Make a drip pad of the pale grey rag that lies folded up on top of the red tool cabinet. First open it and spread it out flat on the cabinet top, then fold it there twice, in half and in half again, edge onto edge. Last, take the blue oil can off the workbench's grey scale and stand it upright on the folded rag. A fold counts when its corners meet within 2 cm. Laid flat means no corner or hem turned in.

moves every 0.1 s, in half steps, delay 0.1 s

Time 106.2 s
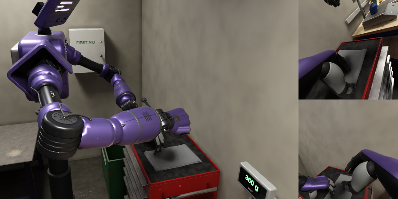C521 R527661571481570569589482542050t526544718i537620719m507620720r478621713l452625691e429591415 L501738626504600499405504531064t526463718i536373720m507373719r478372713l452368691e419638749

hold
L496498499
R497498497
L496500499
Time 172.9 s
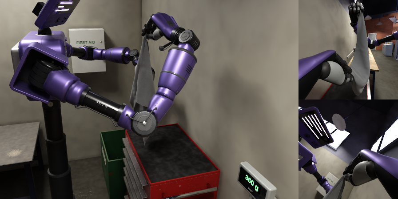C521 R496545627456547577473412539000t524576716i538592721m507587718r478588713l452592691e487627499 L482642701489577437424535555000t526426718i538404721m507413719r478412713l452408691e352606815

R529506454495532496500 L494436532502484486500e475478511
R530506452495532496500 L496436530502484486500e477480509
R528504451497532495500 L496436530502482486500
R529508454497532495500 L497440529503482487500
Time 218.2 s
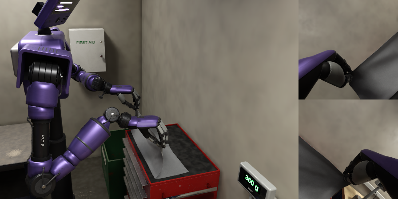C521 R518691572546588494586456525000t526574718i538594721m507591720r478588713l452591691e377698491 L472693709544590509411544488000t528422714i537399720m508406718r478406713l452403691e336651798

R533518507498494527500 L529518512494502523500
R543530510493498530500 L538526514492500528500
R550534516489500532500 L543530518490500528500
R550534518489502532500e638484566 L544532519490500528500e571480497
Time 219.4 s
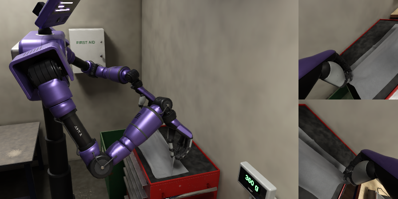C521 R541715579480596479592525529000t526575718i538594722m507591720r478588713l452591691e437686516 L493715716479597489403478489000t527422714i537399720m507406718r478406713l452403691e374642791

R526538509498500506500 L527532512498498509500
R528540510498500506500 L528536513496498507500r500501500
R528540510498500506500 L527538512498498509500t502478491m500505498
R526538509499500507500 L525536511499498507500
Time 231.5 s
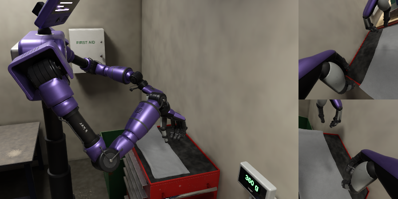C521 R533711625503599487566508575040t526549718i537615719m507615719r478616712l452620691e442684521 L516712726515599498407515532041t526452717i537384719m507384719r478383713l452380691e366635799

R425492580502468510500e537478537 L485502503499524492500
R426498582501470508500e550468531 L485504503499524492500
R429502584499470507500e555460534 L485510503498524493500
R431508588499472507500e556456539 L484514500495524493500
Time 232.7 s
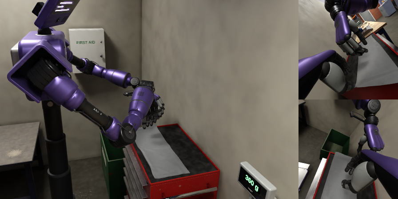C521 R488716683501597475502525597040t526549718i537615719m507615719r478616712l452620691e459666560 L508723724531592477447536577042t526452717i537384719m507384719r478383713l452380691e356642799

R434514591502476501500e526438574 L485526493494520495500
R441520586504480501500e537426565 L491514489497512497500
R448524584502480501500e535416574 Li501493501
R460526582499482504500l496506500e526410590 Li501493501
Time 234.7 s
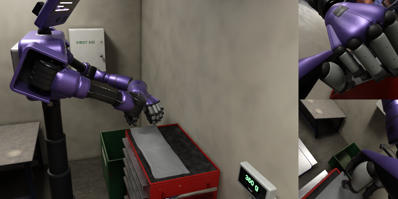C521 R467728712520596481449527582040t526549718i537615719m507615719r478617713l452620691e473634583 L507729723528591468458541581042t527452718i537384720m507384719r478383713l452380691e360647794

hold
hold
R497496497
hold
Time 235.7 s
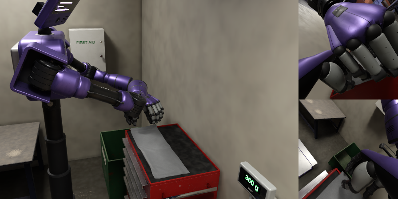C521 R467729712520596481449527582040t526549718i537615719m507615719r478617713l452620691e473634583 L507730723528591468458541581042t527452718i537384720m507384719r478383713l452380691e360647794

R503546500 L499544502
R500528500 L499528502
R496516499 L497520500503498500500
R494516498 L497516497
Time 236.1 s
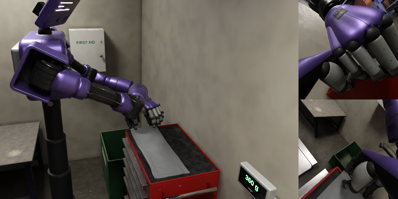C521 R468738713519596480449527582040t526549718i537615719m507615719r478617713l452620691e470638584 L508738724528590468458542581042t527452718i537384720m507384719r478383713l452380691e362651790

R496518499 L497518497t500501499
R498520499500500497500r500496500l500497500 L500518500t499499499i500502500m500501500r500501500l500501500
R498512499t500504500i500498500m500499500r500493500l500494500 L499512502498500499500
R497502497498500499500t500503500i500497500m500497500r500498500l500497500 L495502503495500496500t500497500i500503500m500503500r500503500l500503500
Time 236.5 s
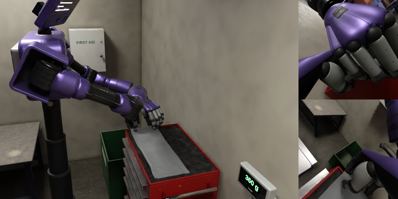C521 R468742713520596480450528582040t526549718i537615719m507615719r478613713l452617691e468640585 L508742724528590468458542581040t526451717i537385720m507385719r478384713l452380691e362654788

R497496497497500497500t501508498i500496499m500498499r500497500l500496500 L495500503494500495500t501496499i500503499m500501499r500506500l500506500
R497498497497500497500t501515496i500492498m500495499r500497500l500497500 L496500502494500495500t500498500i500503500m500503500r500503500l500503500
R498498499497500497500t502523494i499488497m500494498l500496500 L497500503494500498500t500497500i500503500m500501500r500505500l500505500
R498498499497500497500t502522494i499488497m500493498 L497502503494498498500t501491498i500506499m500503499e532510477
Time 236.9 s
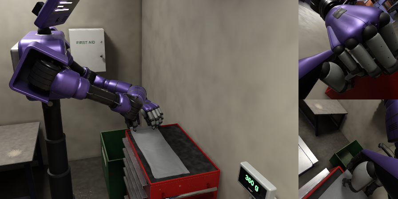C521 R468742712522595477450531581019t527562715i537606718m507610718r478609713l452612691e468639587 L507742724531588463460547578034t526448717i537389720m507387719r478389713l452385691e360657786

R497498500497500497500t502520494i499490497m500494498r500498500l500498500 L499500502494500498500t500501500i500501500m500501500r500502500l500502500e533510476
R496498502497500497500t501515495i500493498m500496499r500497500l500498500 L496500502494500498500t500495499i500504499m500503500r500503500l500503500e532514475
R495498503497498497500t501513496m500498500r500497500l500497500 L496500505494500498500t499503502i500500501r500500501l501500500
R496498502497498497500r500497500 L496500505495500496500t500496499i500503499m500501499r500503500l500502500
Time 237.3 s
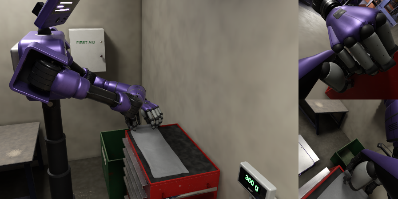C521 R468742712524594475451534580012t528566714i536604717m507604716r478606713l452609691e467638589 L507743725533585459461552576026t527444717i537393719m507390719r478392713l452389691e360659785

Rt500512497i500493499m500499501l500498500 Lt501485496i500508498m500504499r500503500l500503500
Rt500511497r500498500 Lt500497499i500502499m500501500
Rt500509498i500494499r500498500l500498500 Lt500496500i500502500m500502500r500502500
Rt498491503i500503501m500504502r500503500l500503500 Lt500502501i500498501m500499501l500501500
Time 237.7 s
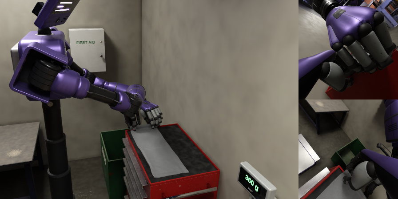C521 R468741712524594474451535580011t528566715i536603718m507603717r478604713l452607691e467638590 L507742725534584458461553575019t526439716i537396718m507392718r478395713l452392691e360660784

Rt498489503i500504501r500504500 Lr500501500l500501500
Rt497488503i500504502 Lt500505502i500496501r500496500l500496500
Rt499496501 L498500499t500505502
Rt500501500i500499500 Lt500505501r500496500l500496500
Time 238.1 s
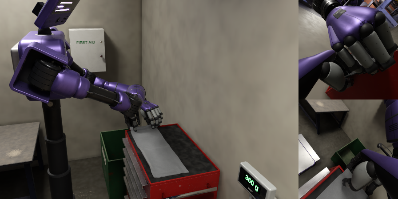C521 R468742712524594474451535580027t526554718i537608720m507607719r478607713l452611691e467638590 L508743725534584458461553575025t526444718i537393719m507392719r478393713l452389691e360660784

Ri500499499 L497498500t500501500
hold
Lt500499500
hold
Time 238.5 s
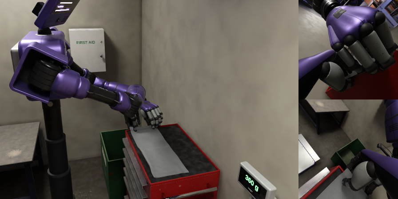C521 R468742712524594474451535580024t526557718i536607719m507607719r478607713l452611691e467638590 L507743725534584458461553575026t526445718i537392719m507392719r478391713l452388691e360660784

hold
R496496502492500494500t500498499i500502500m500503500r500503500l500503500 L497496500494500498500t500503500i500497500m500497500r500497500l500497500
R494496500486500491500t500496499i500504500m500504500r500504500l500505500 L496496502490500494500t500504500i500496500m500496500r500496500l500496500
R493494499494500495500t500495500i500506500m500505500r500506500l500506500 L497496497498500499500t500505500i500495500m500495500r500495500l500495500
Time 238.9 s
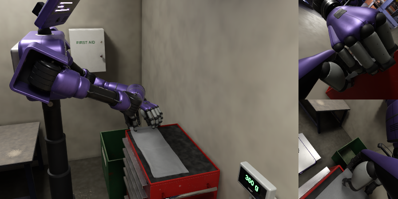C521 R468742712527591469452540578028t526555717i537609719m507609719r478610713l452613691e465636594 L507742725536582455463557573031t526447718i537390719m507389719r478389713l452385691e359661783

R496496492506500502500i500504500 L501496490510498506500
R502498486516500509500m500502500r500502500e517516462 L504494485518498510500i500498500r500498500l500498500
R506502484521500512500 L503496487519500508500
R504502493515500510500 L498496499512500505500
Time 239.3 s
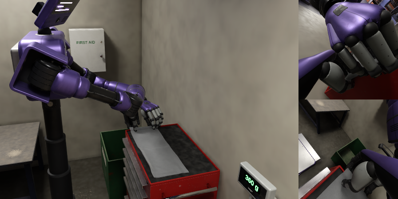C521 R468741711523595478450531581035t526551718i537613719m507612719r478614713l452617691e469638585 L508743723531588464459546578037t526450718i537387719m507386719r478385713l452382691e361657786

L495496506504500501500
hold
Rt500502500r500498500l500498500 Lt500499500r500503500l500503500
Ri500498500m500499500r500499500l500499500 Lt500495499i500501500m500501500r500506500l500506500
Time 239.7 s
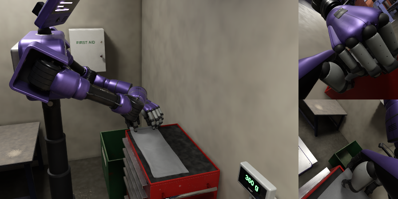C521 R468742711521596480450528582035t526551718i537613719m507613719r478613713l452617691e469640583 L507743724530589466459545579037t526450718i537387719m507386719r478386713l452382691e361655787

Rr500499500 Lt501492498i500503499l500505500
Ri500499500 Lt500501500i500501500r500498500l500498500
Rt501503499i500498500m500497500r500498500l500498500 L497498500498500499500t500501501i500502500m500503500r500498500l500498500
R496498502497500497500t501507499m500499500r500495500l500494500 L497498503497500497500t500497500m500502500r500501500l500501500
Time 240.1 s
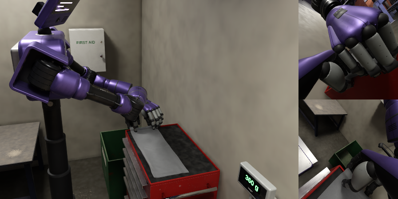C521 R468742711521596480450528582032t526552718i537611719m507611719r478612713l452616691e469640583 L508742724530589465459545579033t526447717i537388719m507387719r478388713l452384691e361656787

R496498505495500496500t501514497i500494499m500498499r500495500 L496500505493500496500t501485496i500507498m500504498r500504500l500504500
R495498506493500496500t502523494i500490497m500496498r500496500 L495502506490500494500t502475493i500513497m500507498r500505500l500505500
R496500505491500495500t502524492i500488496m500493498r500497500l500498500 L494502508488500495500
R495498503495500496500t502517494l500498500 L497500500493500496500t502488497i500504499m500503500
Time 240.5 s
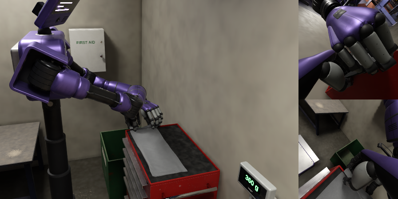C521 R468742712524594474451534580013t527566715i537604718m507606717r478606713l452610691e467637589 L507743726534585459461552576011t527433714i537398717m507394718r478393713l452390691e359659784

Rt501513496i499493499m500497500r500498500 Lt501494499i500501500r500502500l500502500
Rt501510497i499494499l500498500 L501498493t501499500i500499501r500503500l500503500
R498498496500500500500r500498500 L497496497500500500500t501503501i500497501m500501500
Rt501511497i500493498m500499500r500498500l500498500 L497498497t501504501i500497501
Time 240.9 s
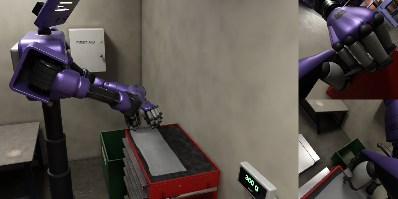C521 R468742712524593474451535580011t527567715i536604718m507603717r478604713l452608691e467637590 L507742726534584458461553575013t526434715i537397718m507394718r478396713l452393691e359660784

Lr500501500l500501500
hold
Rt501511497i500492498m500499500r500499500l500499500
Rt500508498i500493498
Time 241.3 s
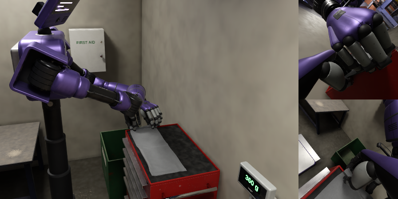C521 R468742712524593474451535580010t528567715i537605719m507603718r478603713l452606691e467637590 L507742725534584458461554575017t527438716i537395718m507394718r478397713l452394691e359660784

Rt500504499i500495499m500501501r500499500
Rt500501500i500497499r500498500l499499500
Rt499499501i500498500
Rt499498501m500501501 Lt500501501i500499501m500499501
Rt499498501i500499500l500499500 Lt500502501
Rr500499500 Lt500502501i500499501
Rt500498501l500498500 Lm500501500r500501500l500501500
hold
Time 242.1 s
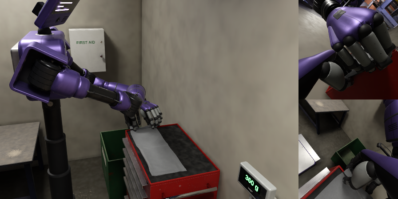C521 R468742712524593474451535580016t527563717i537605719m507604719r478600713l452603691e467637590 L507742725534584458461554575020t526440717i537394720m507394719r478398713l452395691e359660784

Rr500499500
Rt500499500 Lr500501500l500501500
hold
R498498496498500499500 L498496499498500499500
R497492500494498495500t500498500i500499500m500501500r500503500l500503500 L497492500493500496500t500502500i500499499m500499500r500497500l500497500
R495488503492498494500t500499500i500501500m501500500r500502500l500502500 L497490500487500494500t500501500i500501499m500499500r500498500l500498500
R496484505t500507498i500496499m500498499r500501500l500501500 L495492503485500493500t500501501i500501500m500501500r500496500l500496500
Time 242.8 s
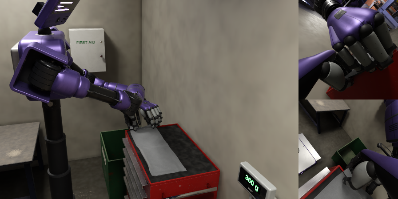C521 R468740712526592471451539578018t526561717i537606719m507605719r478602713l452605691e466635593 L507741725536580453463559572022t526441717i537394719m507393719r478396713l452393691e359662782

R499484502500500500500t501515496i500493498m500496499r500499500l500499500 L495494506487498494500l500497500
R500486500503500503500t502519494i500491497m500495498 L496494507487498494500
R500488500506500502500t501510497i500494498m500497499 L496494505490500494500t500495500i500504500m500504500r500505500l500505500
R499490502506500502500t500499501i500499500m500499500r500499500l500499500 L495496503t500494500i500505500m500505500l500505500
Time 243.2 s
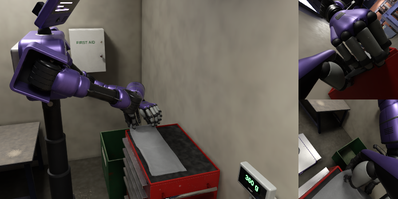C521 R468738713526593473451537579000t528575714i537600717m507601718r478601713l452604691e467635592 L507739727541573446466568565019t526441718i537395719m507395719r478395713l452391691e359666778

R499494502503500503500t499495502i500501501m500501501 L497494503t500494500i500505500r500505500l500505500
R497496500503500503500t499497501m500499500r500499500 L499494502t500495500i500505500m500505500r500505500l500505500
R497496500503500503500t500501500i500499500r500498500l500499500 L497494503t500495500i500505500m500505500r500505500l500505500
R497496500503500503500t500503499i500498499m500498499 L497494503t500500499i500505500m500505500r500505500l500505500
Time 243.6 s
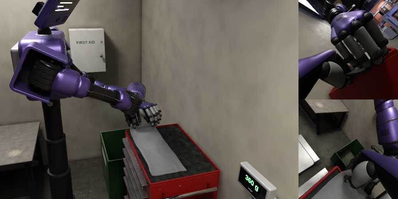C521 R468737714524594475450534580003t527571715i537601718m507601719r478599713l452603691e468636590 L507738727541573446466568565006t526434718i537402720m507402719r478403713l452399691e359666778

R498496499503500503500t500504499i500497499 L497492503i500505500m500505500r500505500l500505500
Rt500504499m500498499l500499500 Li500506500m500505500r500505500l500505500
Rt500504499i500498500 Lt500501500i500506500m500505500r500506500l500505500
Rt500505499 Li500506500m500505500l500505500
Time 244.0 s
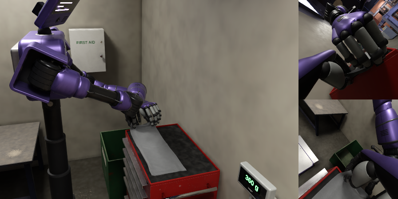C521 R468737714523595477450532581000t527574715i537599718m507600718r478598713l452602691e468636589 L507738728541573446466567565001t526435717i537408720m507408719r478409713l452405691e358665779

Ri499497499m500498499 Li500502499m500501500
Ri499496499r500499500l500499500 Lt501486496i499508496m500503498
Rt500505498m500497500 Lt502473491i498514494m501506496
Lt503467488i498518493m501508496
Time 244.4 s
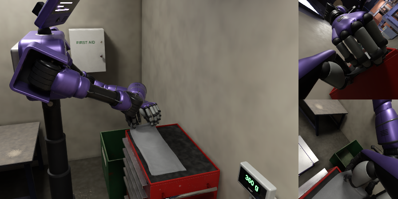C521 R468737714523595477450532581000t527574715i536599718m507600718r478598713l452601691e468636589 L507738728541573446466568565000t526433717i537409720m507411718r478411713l452408691e358665779

Rr500499500l500499500
Rt501506498i500496499
Rm500498499
hold
Ri500496499
hold
Rm500498499
Rt500507498l500499500
hold
Rr500499500
Ri500495498m501497499
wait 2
Rm500497499
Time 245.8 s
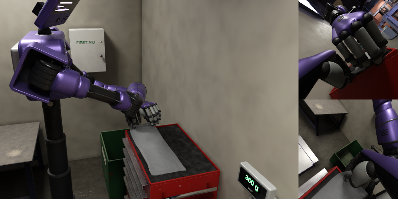C521 R468737714523595477450532581000t527574715i537599718m507598719r478596713l452599691e468636589 L507738728541573446466568565000t526432717i537409720m507411718r478411713l452408691e358665779

hold
hold
hold
hold
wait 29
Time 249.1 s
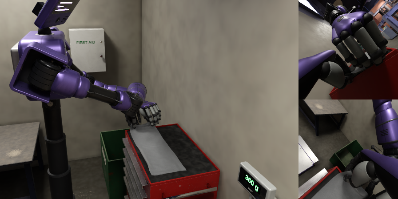C521 R468737714523595477450532581000t527574715i537599718m507598719r478596713l452599691e468636589 L507738728541573446466568565000t526432717i537409720m507411718r478411713l452408691e358665779

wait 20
R496478499 L498478499
R496456499 L498456499e529486503
R496438499503500500500t501510497i499493498 L498438499504500501500e524474518
R497432497504500501500t501514495i499492497m500496498 L498430499507500504500e521466525
